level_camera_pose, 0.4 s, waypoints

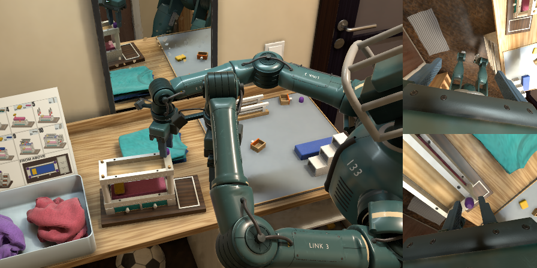R -119 1013 1111, 0 100 0, 33 0 94, 35. L 29 771 787, 0 100 0, 21 0 98, 110. Base. Camera 1205, -1 65 76, 100 1 0
R470753528500600500533500594035 L507693447500600500521500598110 B500500500

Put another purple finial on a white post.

R471747528
